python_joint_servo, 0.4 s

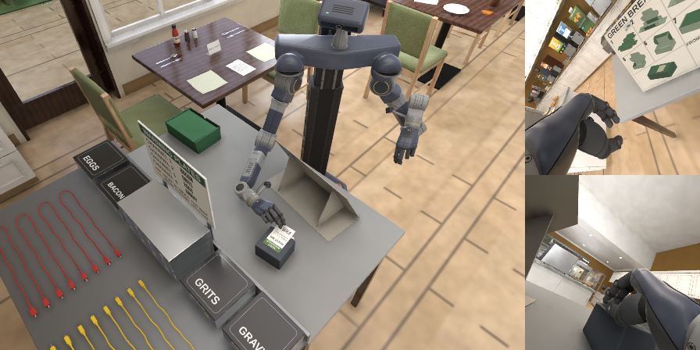R joints 39 32 -26 48 121 -62 -104, 642 -243 869, 66 59 -46, 41 23 88, 0, tips 15 44 123, 25 53 124, 4 54 125, -10 40 62, -21 39 56. L joints 69 44 -48 131 57 -103 -7, 397 255 1002, 16 11 -98, -87 49 -9, 21, tips 15 -29 124, 24 -64 126, 6 -65 125, -10 -40 66, -21 -39 60. Torso joints 551. Base. Camera 1417 -307 2035, -67 -1 -75, -1 100 0
right.servo_j([0.685, 0.555, -0.449, 0.846, 2.120, -1.078, -1.817])
right.gripper.move(0.000)
right.move_thumb(0.015, 0.044, 0.123)
right.move_index(0.025, 0.053, 0.124)
right.move_middle(0.004, 0.054, 0.125)
right.move_ring(-0.010, 0.040, 0.062)
right.move_little(-0.021, 0.039, 0.056)
left.servo_j([1.198, 0.772, -0.835, 2.285, 0.988, -1.794, -0.126])
left.gripper.move(0.021)
left.move_thumb(0.015, -0.029, 0.124)
left.move_index(0.024, -0.064, 0.126)
left.move_middle(0.006, -0.065, 0.125)
left.move_ring(-0.010, -0.040, 0.066)
left.move_little(-0.021, -0.039, 0.060)
torso.move(0.551)
base.move(0.000, 0.000, 0.000)

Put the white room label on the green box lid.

right.servo_j([0.719, 0.599, -0.478, 0.950, 2.044, -1.012, -1.566])
right.move_thumb(0.019, 0.072, 0.107)
right.move_index(0.020, 0.038, 0.117)
right.move_middle(0.005, 0.037, 0.115)
right.move_ring(-0.010, 0.041, 0.058)
right.move_little(-0.021, 0.039, 0.053)
left.servo_j([1.199, 0.771, -0.835, 2.285, 0.988, -1.793, -0.127])
left.move_middle(0.006, -0.064, 0.125)
left.move_little(-0.021, -0.040, 0.060)
